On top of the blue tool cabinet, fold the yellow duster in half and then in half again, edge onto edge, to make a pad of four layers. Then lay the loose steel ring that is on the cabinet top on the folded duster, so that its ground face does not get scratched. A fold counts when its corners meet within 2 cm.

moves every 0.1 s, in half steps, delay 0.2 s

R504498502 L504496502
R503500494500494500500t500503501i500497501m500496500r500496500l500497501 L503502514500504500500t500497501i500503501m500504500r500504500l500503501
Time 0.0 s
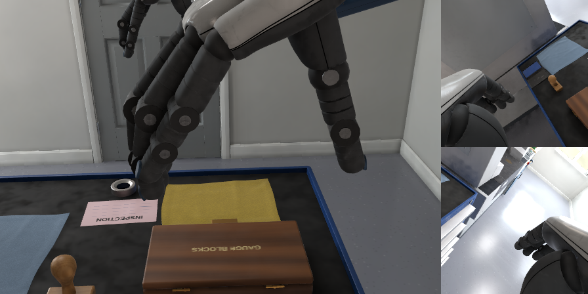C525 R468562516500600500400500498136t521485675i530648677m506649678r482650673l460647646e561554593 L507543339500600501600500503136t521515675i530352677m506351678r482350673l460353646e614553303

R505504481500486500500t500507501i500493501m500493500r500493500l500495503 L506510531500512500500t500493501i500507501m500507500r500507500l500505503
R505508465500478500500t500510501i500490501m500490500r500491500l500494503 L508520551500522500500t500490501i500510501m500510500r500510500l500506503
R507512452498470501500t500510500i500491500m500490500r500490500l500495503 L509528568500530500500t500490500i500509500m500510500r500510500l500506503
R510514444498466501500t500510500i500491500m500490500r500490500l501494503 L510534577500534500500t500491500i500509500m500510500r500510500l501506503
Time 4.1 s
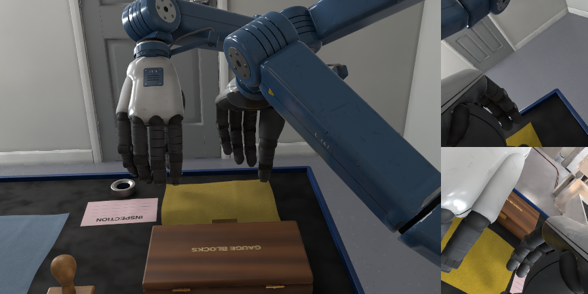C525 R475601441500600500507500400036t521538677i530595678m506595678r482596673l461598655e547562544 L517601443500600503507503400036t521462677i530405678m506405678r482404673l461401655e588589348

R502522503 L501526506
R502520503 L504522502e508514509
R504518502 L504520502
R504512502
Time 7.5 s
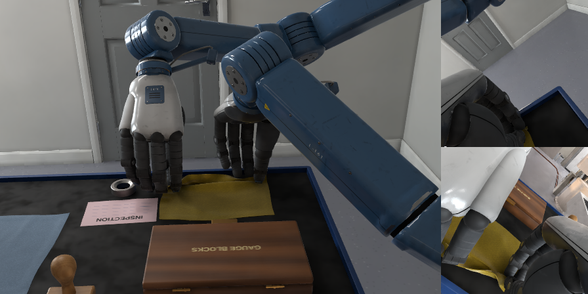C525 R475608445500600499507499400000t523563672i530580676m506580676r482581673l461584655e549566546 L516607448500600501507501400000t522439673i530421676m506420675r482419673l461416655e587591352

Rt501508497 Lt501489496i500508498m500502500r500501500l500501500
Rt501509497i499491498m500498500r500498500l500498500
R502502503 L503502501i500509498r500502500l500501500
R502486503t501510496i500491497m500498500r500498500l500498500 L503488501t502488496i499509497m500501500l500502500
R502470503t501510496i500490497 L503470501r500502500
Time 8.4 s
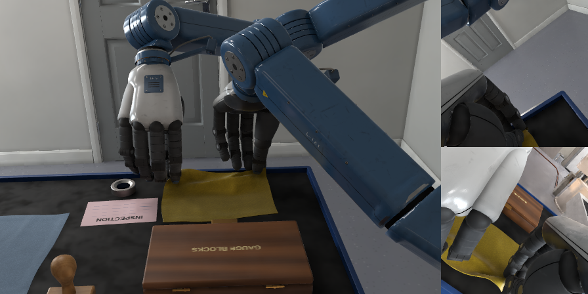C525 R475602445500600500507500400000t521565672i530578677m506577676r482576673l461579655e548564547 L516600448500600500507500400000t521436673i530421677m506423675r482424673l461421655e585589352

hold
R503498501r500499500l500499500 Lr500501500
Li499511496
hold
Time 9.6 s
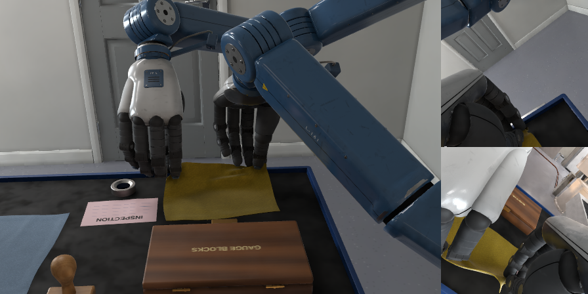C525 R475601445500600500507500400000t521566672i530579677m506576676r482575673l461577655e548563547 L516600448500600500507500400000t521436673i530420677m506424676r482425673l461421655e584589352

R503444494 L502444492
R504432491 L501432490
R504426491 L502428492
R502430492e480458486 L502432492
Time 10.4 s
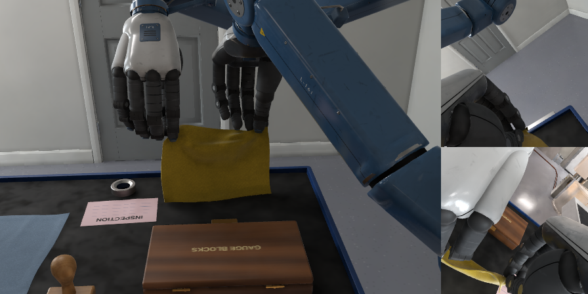C525 R476579442500600500507500400000t521566672i530579677m506576676r482575673l461577655e543552545 L516578445499600501507501400000t521436673i530420677m506424676r482425673l461422655e576579351

hold
hold
L503498501
hold
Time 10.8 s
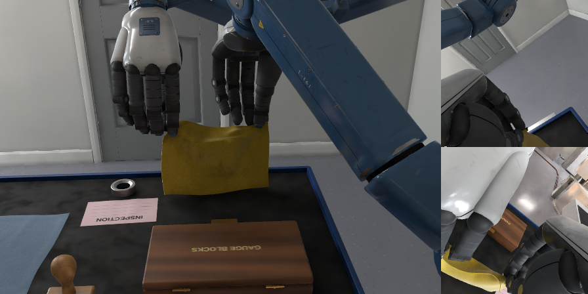C525 R476578442500600500508500400000t521566672i530579677m506576676r482575673l461577655e542552544 L516577445500600501507501400000t521436673i530420677m506424676r482425673l461422655e575579351

hold
hold
L503498501
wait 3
R505500481 L505500481
R506502458 L506504458e519504477
R509508439 L507510439e529506470
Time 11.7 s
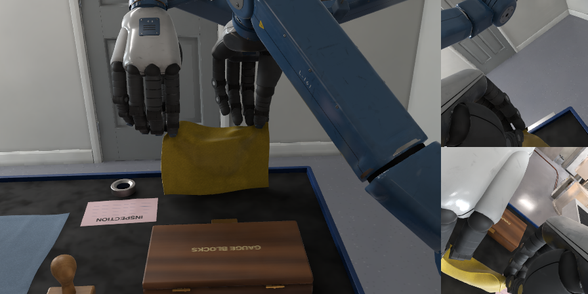C525 R476578441500600500507500400000t521566672i530579677m506576676r482575673l461577655e542552543 L516577444500600501507501400000t521436673i530420678m506424676r482425673l461422655e576579350

R509516435 L506518434
R507530436 L507530436
R507540439 L508542440
R506550446 L506550446
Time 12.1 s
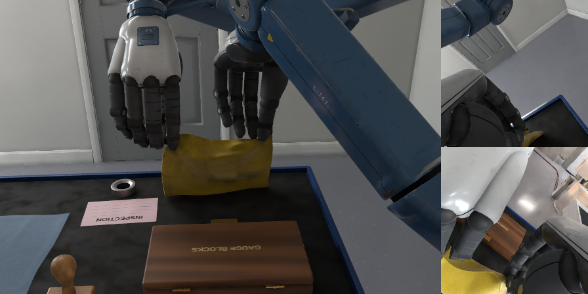C525 R477581428501600500508500400000t521566672i530579677m506576676r482575673l461577655e542552532 L517580431499600501507501400000t521436673i530420678m506424676r482425673l461422655e585580341

R506554458 L505554456
R505554485 L503554485497500499500
R502550512 L502550512
R498540538 L500538537
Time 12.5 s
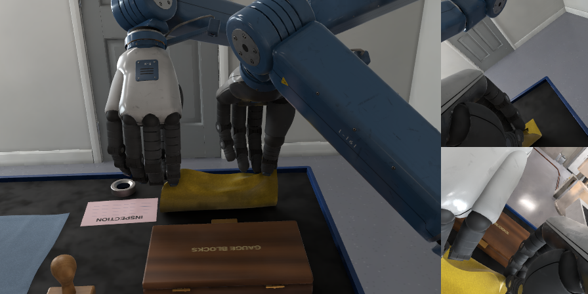C525 R478593417501600501508501400000t521566672i530579678m506576676r482575673l461577655e544556525 L518592420500600501507501400000t521436673i530420677m506424676r482425673l461422655e594583335

R499528547 L501526546
R499516542 L500516541
R501512530 L500510532
R502506515 L500504516
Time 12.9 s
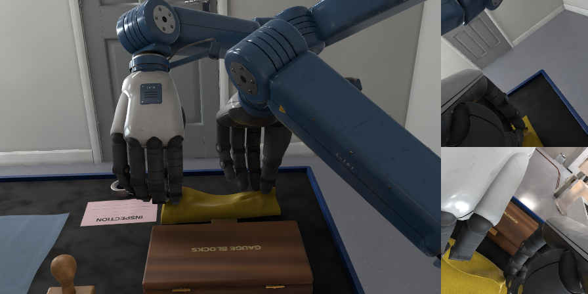C525 R477601424500600500508500400000t521566672i530579678m506576676r482575673l461577655e546561531 L518600427500600500507500400000t521436673i530420678m506424676r482425673l461422655e593587340

hold
L503498501
hold
hold
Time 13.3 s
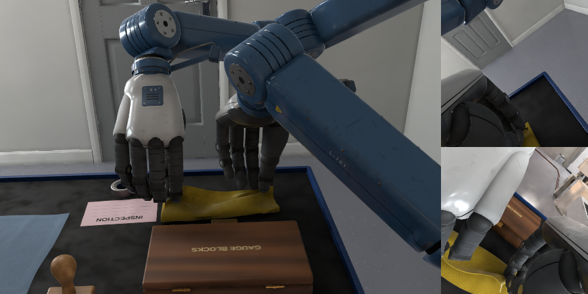C525 R477602426500600500508500400000t521566672i530579678m506576676r482575673l461577655e546562532 L517601430500600500507500400000t521436673i530420677m506424676r482425673l461422655e593587341

hold
R502496503 L502498503
R502496503 L503498505
R502498503
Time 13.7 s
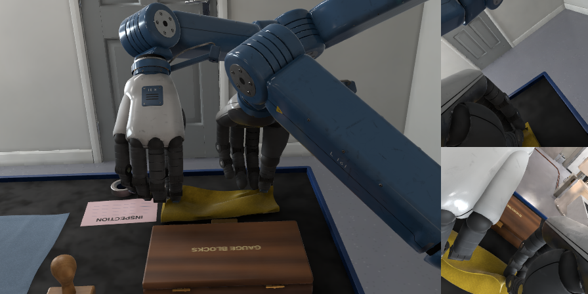C525 R477602427500600500508500400000t521566672i530579678m506576676r482575673l461577655e546562533 L517601430500600500507500400000t521436673i530420677m506424676r482425673l461422655e593587341

L502496503
hold
hold
hold
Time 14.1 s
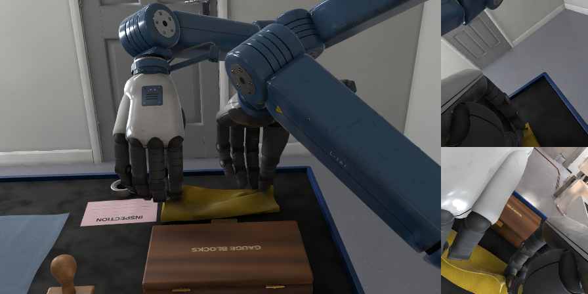C525 R477602427500600500508500400000t521566672i530579678m506576676r482575673l461577655e546562533 L517601430500600500507500400000t521436673i530420678m506424676r482425673l461422655e593587341

R501508497 L498510501
R498520492 L496522500
R496524493 L497526499
R495520496 L497518499
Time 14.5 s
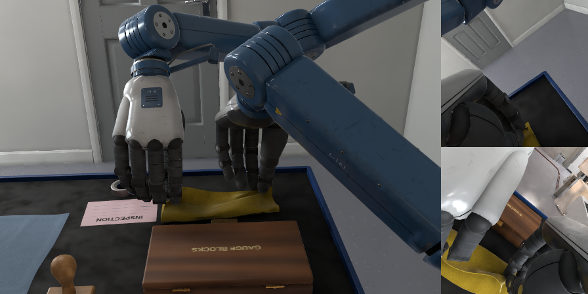C525 R476605426500600500508500400000t521566672i530579678m506576676r482575673l461577655e546562531 L516604430500600500507500400000t521436673i530420677m506424676r482425673l461422655e593588341

R499510503t502503499i499492497m500499500r500502500l500502500 L498508505t502494498i499508497m500499500r500498500l500498500
R502500508t501493502i500499499m500503501r500505500l500505500 L501500511t501505502i500502499m500496501r500495500l500495500
R502498512t500484504i500505500m500507502r500509500l500509500 L501498511t501514504i500496501m500493502r500491500l500491500
R503498510t500487504i500504501m500505502r500506500l500506500e497494502 L502498508i500497501m500496502r500494500l500494500
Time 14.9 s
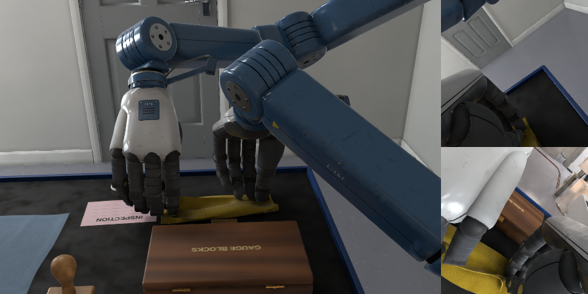C525 R475608426500600500508500400000t521564673i529578677m506577676r482577673l461580655e547563530 L516606430500600500507500400000t520438673i529421677m506422676r482422673l461420655e594589342

R502498508t500489502i500506501m500506501r500506500l500506500 L502498508t500512502i500493501m500495501r500494500l500494500
R500498509t500494501m500503500r500502500l500502500 L502498508t500504500i500497500m500499500r500499500l500499500
R502498508t500491501i500507501m500505500r500505500l500505500 L502498508t500506500i500494500m500496500r500497500l500497500
R502498508t500495501i500504501m500501500r500501500l500501500 L502500508t500503500m500498500r500499500l500499500
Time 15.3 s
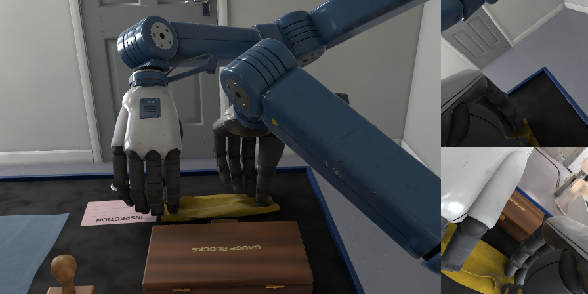C525 R475608427500600500508500400014t521549676i530584678m506585678r482585673l460588655e546562532 L516606432500600500507500400014t521452676i530416678m506416678r482415673l461412655e593589343

R502498508t500493500i500507500m500504500r500504500l500504500 L500500509t500506500i501493500m500495500r500496500l500496500
R502498508i501504500m500501500r500502500l501502500 L500498509
R500498509t501493500i501507500m500504500r500505500l501505500 L500498509t500508500i501492500m500493500r500495500l500495500
R502498508t500495500i500509500m500507500r500507500l500507500 L502498508t500510500i500492500m500492500r500493500l500493500
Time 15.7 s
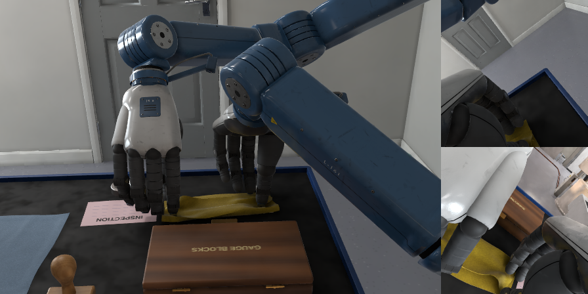C525 R475608428500600500508500400026t521542677i530590678m506588678r482589673l461592655e546563533 L516606433500600500507500400024t521457676i530410677m506412678r482411673l461409655e592589343

Rt500498500i500509500 Lt501509500i499497500
R502498503 L502498503t501506501m500498501
R502498503
Ri499500500 Lt500500501i500501501m500501500
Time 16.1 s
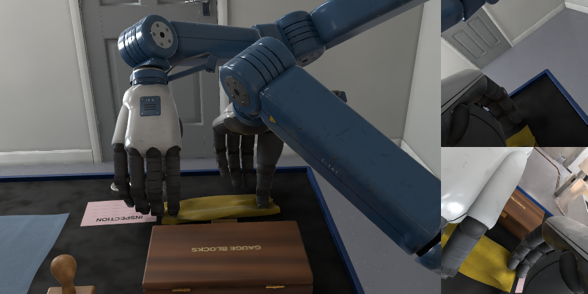C525 R475608429500600500508500400038t521538677i530600678m506595678r482596673l461599655e546563534 L515606434500600500507500400041t522467677i530404678m506404678r482404673l461402655e592589344

Ri499499500 Lt500498500
Ri500498500 Lt500497500i500501500
Ri500497500 Lt500497500
Ri500497500 Lt500497500
Ri500497500 Lt500497500
Lt500497499
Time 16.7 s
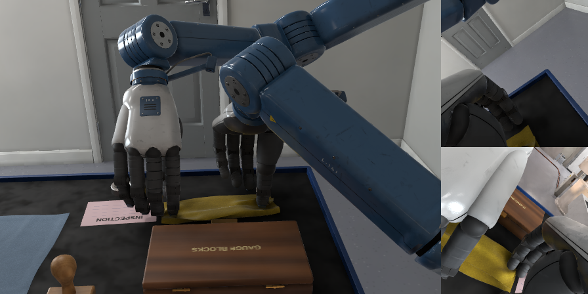C525 R475608429500600500508500400037t521538677i530596678m506595678r482596673l461599655e546563534 L515606434500600500507500400037t522464677i530405678m506405678r482404673l461402655e592589344

Ri500498500 L502494503
L504484502t499498500
Ri500499501 L502476499t499497500i500503500m500504500r500503500l500504500
L502472492t500496500i500504500r500505500e493496504
L503478485t500495500i500507500m500505500r500507500l500505500e496494500
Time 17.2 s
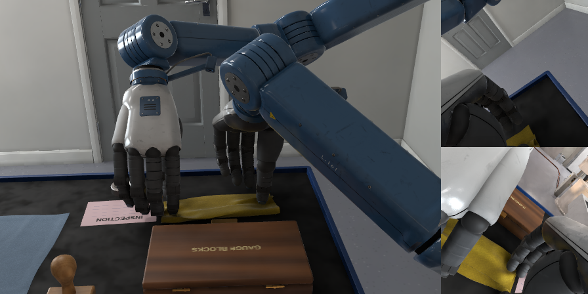C525 R475608429500600500508500400036t521538677i530594678m506595678r482596673l461599655e546563534 L515604434500600500507500400033t521461677i530406678m506406678r482405673l461403655e591588344

L504486479496500500500m500505500l500505500
L504494475495500498500t500497500i500505500m500505500r500505500l500505500
Ri501500499 L503498477t500496500i500504500m500504500r500504500l500504500
L503500485t500496500
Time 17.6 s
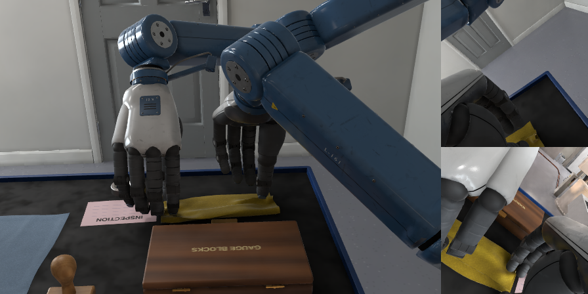C525 R475607429500600500508500400035t521538677i530594679m506595678r482596673l461599655e547563534 L516601429500600498507498400021t521456677i530413678m506413678r482412673l461410655e591587342

Lt500498499
Ri500501500 Lt501492498i500505499m500503499
Lt499500500i500501500m500501500
Lt500496499i500502499m500501499
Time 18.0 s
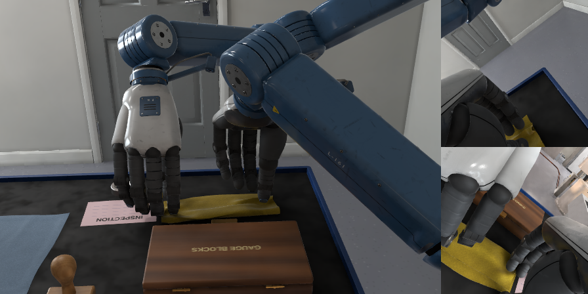C525 R475608429500600500508500400035t521538677i530594678m506595678r482596673l461599655e547563534 L516601427500600498507498400012t522450676i530417678m506416678r482415673l461412655e592586340

Lt500503501i500497500m500499500
Ri499501500 Lt500502501
L502498499
hold
L503498501
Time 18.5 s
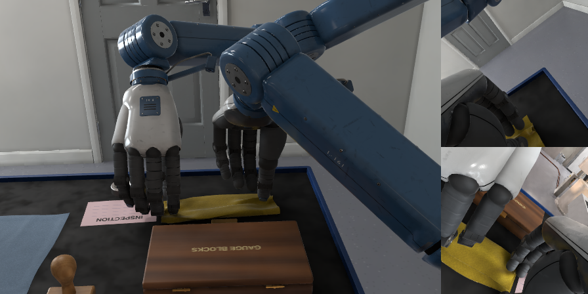C525 R475608429500600500508500400036t521538677i530595678m506595678r482596673l461599655e547563534 L516601427500600498507498400013t521451676i530416677m506416677r482415673l461412655e592586340

Ri500501501
hold
L504500502
Ri501501500 L502512503503500501500
L500524504505500502500
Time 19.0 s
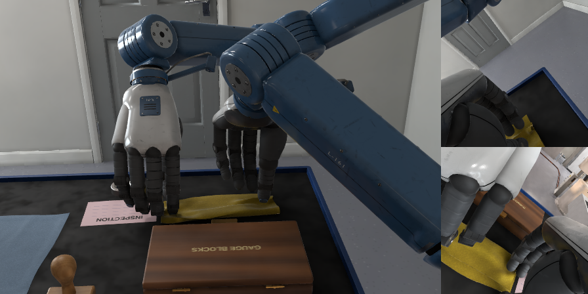C525 R475608429500600500508500400036t521538677i529595678m506595678r482596673l461599655e547563534 L516601427500600498507498400014t521451677i530416678m506416677r482415673l461412655e593586340

L502524503
L504516502
L502508503
L502504503
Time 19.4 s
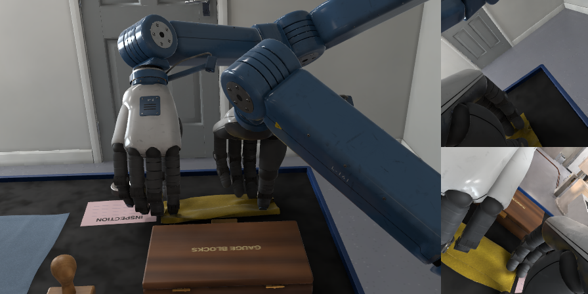C525 R475608429500600500508500400036t521538677i530595678m506595678r482596673l461599655e547563534 L516606427500600500507500400014t521451676i530416678m506416677r482415673l461412655e595589340

L501504502i500500501
hold
Ri499500500 Li501499501m500499501
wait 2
L502504503t500502500i500496501m500498500r500498500l500499500
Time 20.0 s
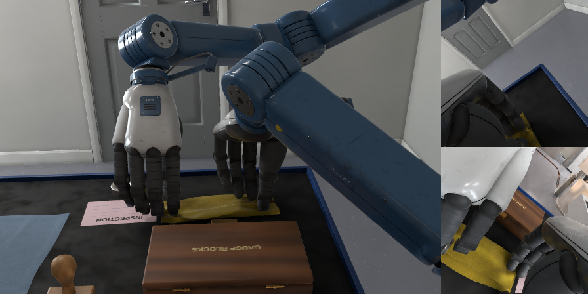C525 R475608429500600500508500400036t521538677i529595678m506595678r482596673l461599655e547563534 L516606427500600501507501400013t521451676i530417678m506416678r482415673l461412655e595589340

Ri500499500 L503504505i500495501
L502504508t500506501i500491501m500494500r500495500l500496500
L503502510t500504500i500493500m500497500r500499500l500499500
Ri501500500 L501502511t500507500i500490500m500494500r500497500l500496500
Li500493501r500499500l500499500
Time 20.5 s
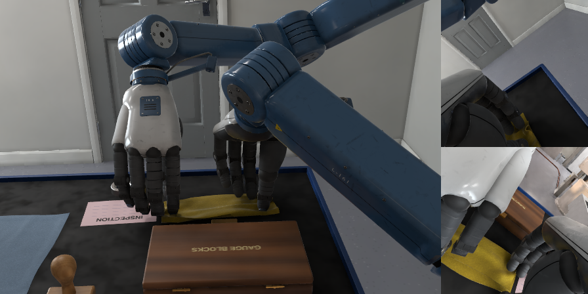C525 R475608429500600500508500400036t521538677i529595678m506595678r482596673l461599655e547563534 L516606428500600500507500400020t521454677i530413678m506412678r482411673l461409655e595589341

L502502508t500508500i500491501m500493500r500495500l500495500
L502502508t500508501i500490501m500493501r500495500l500495500
Lt500508501
Lm499496501
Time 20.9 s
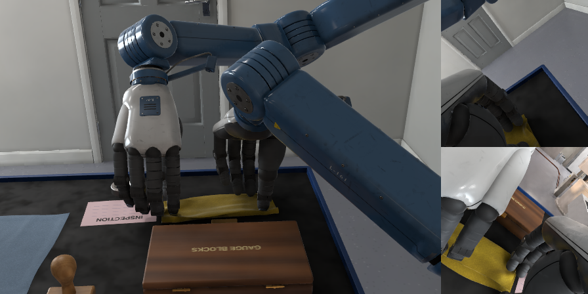C525 R475608429500600500508500400036t521538677i530595678m506595678r482596673l461599655e547563534 L516606429500600500507500400032t521460676i530407677m506406677r482407673l461404655e594589341

Lt500498500i500499501m500499501r500503500l500503500
Ri499500500 Lt501490498i500505499m500502499
R503494501 L502498503t501482496i500509498m500504499r500503500
R504472502 L504478502t501483495i500509498m500505499
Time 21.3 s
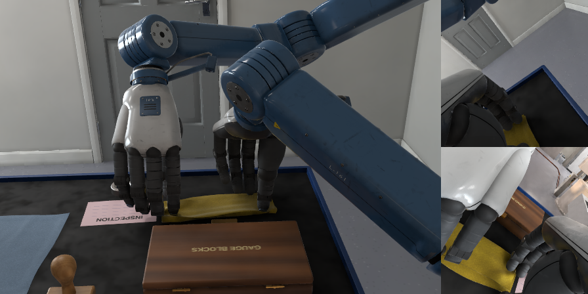C525 R475608429500600500508500400036t521538677i530595678m506595678r482596673l461599655e547563534 L516606430500600500507500400030t522457676i530406678m506405677r482408673l460405655e594589342

R504448502500502500500 L502450499t500491498r500501500l501501500
R508444502500510500500 L504434486t499517504i500494502m500498501r500497500l501497500
R515456503500518500500 L504432470l500497500
R515476503498518501500 L503448464t499514503m500497501r500497500
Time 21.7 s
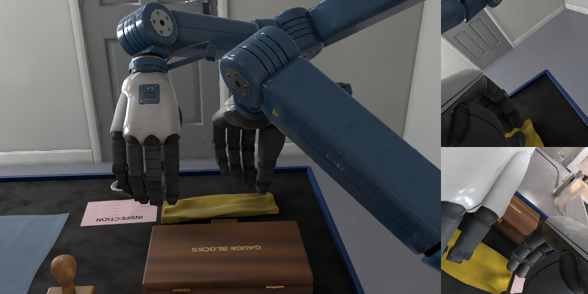C525 R476600429500600500504500400036t521538677i529595678m506595678r482596673l461599655e545560535 L516598428500600500507500400015t522447673i530412676m506409677r482409673l461405655e592586340

R510490501497510499500 L502476478
hold
hold
hold
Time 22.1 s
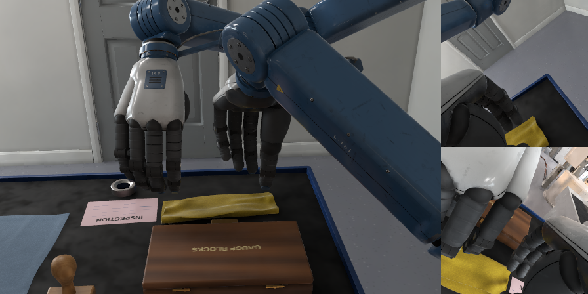C525 R478597429500600499496499400036t521538677i529595678m506595678r482596673l461599655e546562538 L516592423500600500507500400033t521461676i530407678m506406678r482406673l461403655e591583337

hold
R508494502500508500500 L504484479t500502500i500498500m500499500r500498500l500498500
R513490502500518500500 L505470451
R519488501497528499500 L506460425t500501500m500499500r500499500
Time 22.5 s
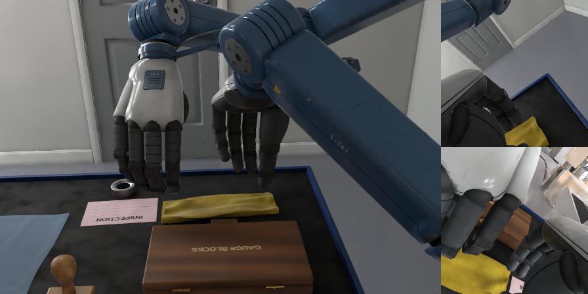C525 R478597429501600499494499400036t521538677i529595678m506595678r482596673l461599655e546562539 L516591422500600500507500400033t521461676i530406678m506406678r482405673l461403655e591582336

R522486499497534499500 L508460413
R522486502497536499500 L508466406
R522484502498536501500 L511472402
R524488502500534500500 L513480398
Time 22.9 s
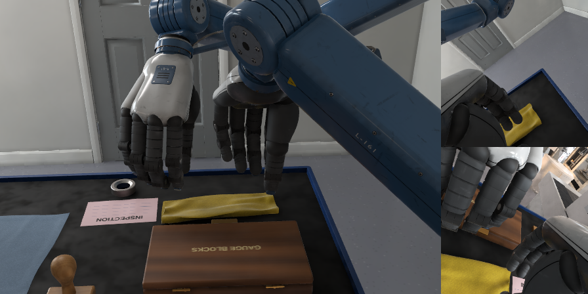C525 R481594429501600497470498405036t521538677i529595678m506595678r482596673l461599655e549566544 L517583404499600501507501400036t521462676i530405678m506405678r482404673l461401655e597576326

R524488502499534498500 L514486400e534476462
R524490502499536498500 L515490409e531480469
R528492500499536498500 L512490424
R532496500500534500500 L509492447496500498500
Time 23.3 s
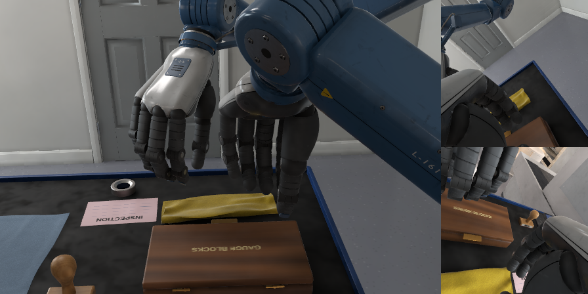C525 R486592429501600496445497417036t521538677i529595678m506595678r482596673l461599655e551570548 L520579382499600501507501400036t521462676i530405678m506405678r482404673l461401655e607571316

R533498502500534500500 L506494469
R536502503499534498500 L505498488
R539504501501534497500
R543506499502536499500
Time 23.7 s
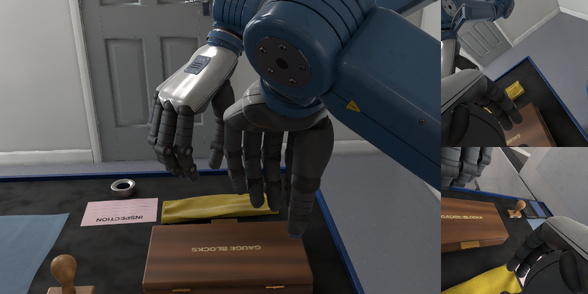C525 R493592429500600494424496435036t521538677i529595678m506595678r482596673l461599655e555575548 L521578374499600500507500400036t521462676i530405678m506405678r482404673l461401655e610568313

R547508498502536499500
R548512500502534499500
R548514500502534499500
R548514500502534499500e508516470
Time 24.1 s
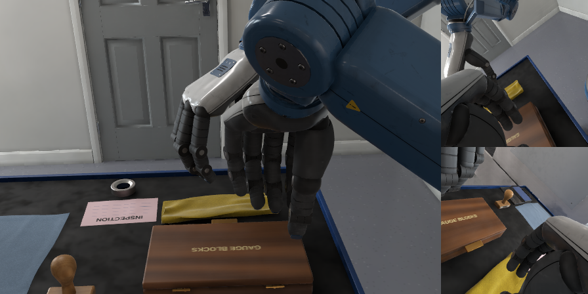C525 R502594429499600493409496458036t521538677i529595678m506595678r482596673l461599655e558581544 L521579374500600500507500400036t521462676i530405678m506405678r482404673l461401655e610568313

R548512500501534497500e498502476
R540510502502530496500e490488483
R532508500503522498500e490488483
R521504500503514498500e489488485
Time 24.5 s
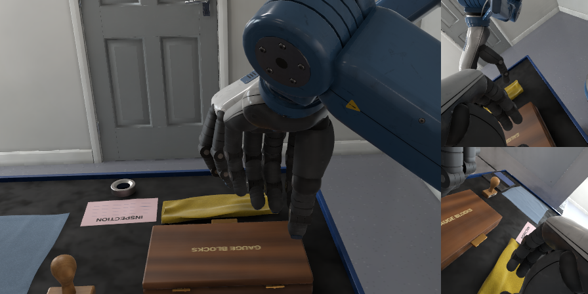C525 R511597428498600492402496483036t521538677i529595678m506595678r482596673l461599655e560583540 L521579374500600500507500400036t521462676i530405678m506405678r482404673l461401655e609568313

R513502499503506498500e489488493
R505498502502502499500e491488496
hold
R504498502
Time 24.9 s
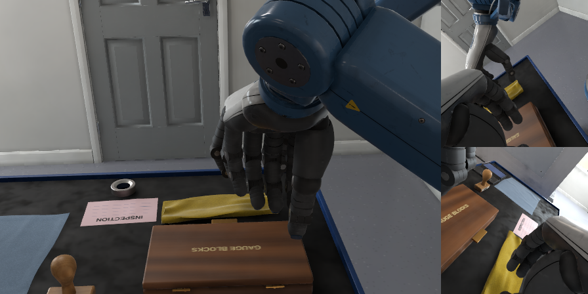C525 R514597428497600493401497490036t521538677i529595678m506595678r482596673l461599655e558581539 L521579374500600500507500400036t521462676i530405678m506405678r482404673l461401655e609568313

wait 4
R503498501
hold
hold
hold
R504516502
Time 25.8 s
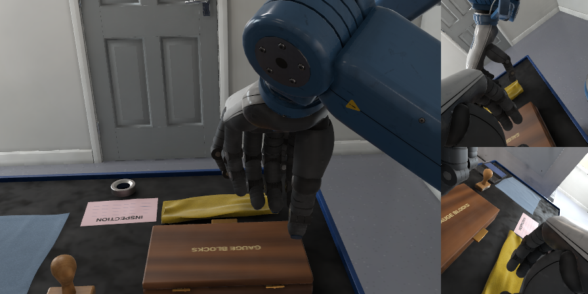C525 R514597428498600494401497490036t521538677i529595678m506595678r482596673l461599655e558581539 L521579374500600500507500400036t521462676i530405678m506405678r482404673l461401655e609568313

R504532502
R504534502
R504524502
R504520502
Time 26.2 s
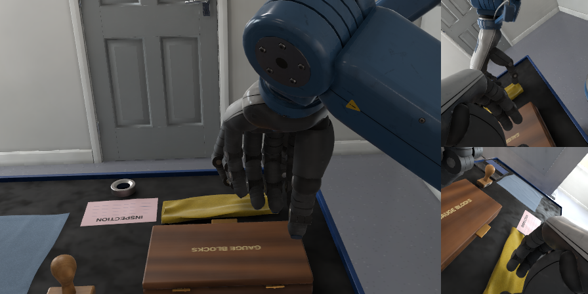C525 R514603428498600494401497490036t521538677i529595678m506595678r482596673l461599655e560583540 L521579374500600500507500400036t521462676i530405678m506405678r482404673l461401655e609568313

R503520501
R501518502
R502516503
hold
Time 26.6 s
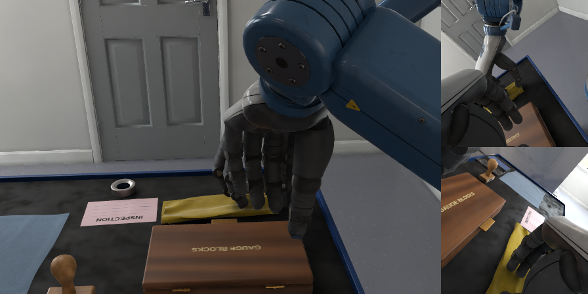C525 R514607428498600494401497490036t521538676i529595678m506595678r482596673l461599655e562585541 L521579374500600500507500400036t521462676i530405678m506405678r482404673l461401655e609568313

R502510503 L501498502
hold
hold
R504510502i500498500m500499500r500498500l500498500
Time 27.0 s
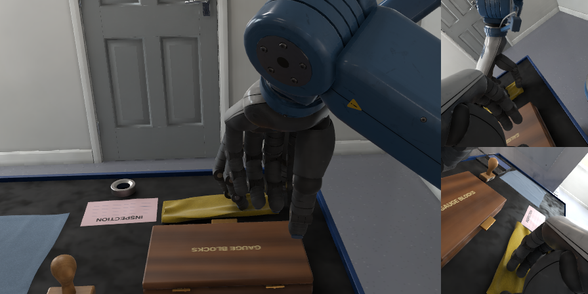C525 R515607428498600494401498490035t521538676i529595678m506595678r482596673l461599655e562586541 L521579374500600500507500400036t521462676i530405678m506405678r482404673l461401655e609568313

R506510503t500503500r500496500l500496500
R509510504t501511498i500494499m500497500r500494500l500494500
R509510504t502519495i500491497m500495498
R507510505t502519494i500490497m500494498r500497500l500497500
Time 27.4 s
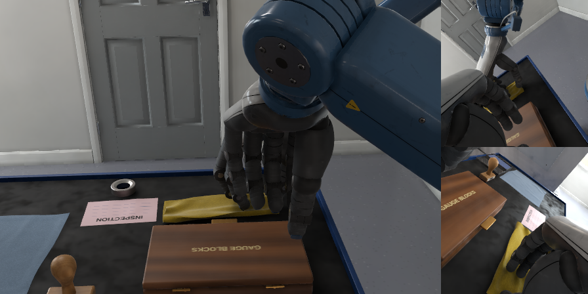C525 R515607428498600494401498490029t521542676i529592678m506594677r482592673l461595655e562586541 L521579374500600500507500400036t521462676i530405678m506405678r482404673l461401655e609568313

R509508504t501512496i500493498r500498500l500498500
Rt500505499m500498501r500498500
R509504504t500503500i500497500r500498500l500498500e498498501
R512504505m500499501r500498500l500498500e499498503
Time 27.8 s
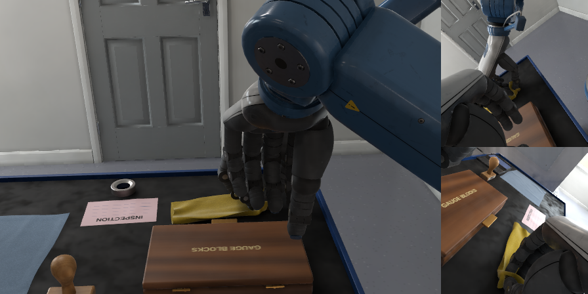C525 R516608428497600494401497490003t523560671i529582675m506587675r483588672l460591655e562587541 L521579374500600500507500400036t521462676i530405678m506405678r482404673l461401655e609568313

R512506505t500504499i500496499m500498501r500498500l500497500
R509506504t500505499i500496499m500498501r500497500l501497500
Ri500496499m500498501
Rt501505499i500495499r500498500l500498500
